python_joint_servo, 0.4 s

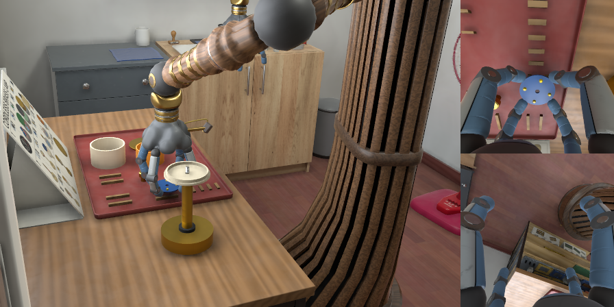R joints 105 105 -123 142 73 -58 -53, 297 -499 160, 0 0 -100, 0 100 0, 195, tips 0 -110 179, 109 0 179, 0 109 179, -109 0 179. L joints 59 85 -122 114 71 -63 33, 555 312 40, 0 0 -100, -89 45 0, 67, tips 0 43 178, 43 1 178, 0 -43 178, -44 0 178. Torso joints 422. Base. Camera 520 1506 681, -10 -90 -42, -100 9 4
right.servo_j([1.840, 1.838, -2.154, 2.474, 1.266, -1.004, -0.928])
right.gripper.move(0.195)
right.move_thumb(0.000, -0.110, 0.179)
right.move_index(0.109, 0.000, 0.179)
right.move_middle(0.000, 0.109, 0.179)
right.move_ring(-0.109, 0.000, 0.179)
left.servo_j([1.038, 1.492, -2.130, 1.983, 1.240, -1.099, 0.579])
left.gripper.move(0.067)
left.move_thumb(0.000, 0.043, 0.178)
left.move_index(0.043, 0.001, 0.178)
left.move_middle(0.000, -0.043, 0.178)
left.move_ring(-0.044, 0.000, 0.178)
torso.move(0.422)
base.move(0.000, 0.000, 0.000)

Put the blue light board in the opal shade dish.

left.servo_j([1.059, 1.577, -2.060, 2.057, 1.325, -1.137, 0.548])
left.gripper.move(0.052)
left.move_thumb(0.000, 0.041, 0.178)
left.move_index(0.041, 0.000, 0.178)
left.move_middle(-0.001, -0.039, 0.177)
left.move_ring(-0.040, 0.000, 0.178)
